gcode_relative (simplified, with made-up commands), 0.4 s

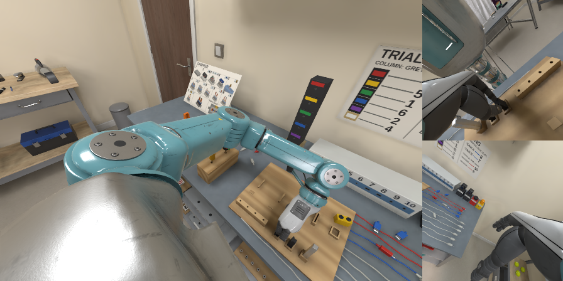R 369 -449 405, 0 0 -100, 100 0 0, 96, tips 15 -12 123, 21 106 124, 4 106 125. L 372 144 56, 0 0 -100, 96 27 0, 1, tips 15 -34 124, 16 -56 125, 6 -44 73. Base. Head 61 40. Camera 87 74 584, 37 67 -65, 87 -49 0

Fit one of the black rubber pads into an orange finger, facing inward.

T2 G91 G1 X0.0 Y0.1 Z5.1 A0.0 B0.0 C0.0 S0.4
T2 M100 (thumb) 0.1 2.6 1.1
T2 M100 (index) -0.1 -2.4 1.6
T2 M100 (middle) 0.0 -0.1 -2.5
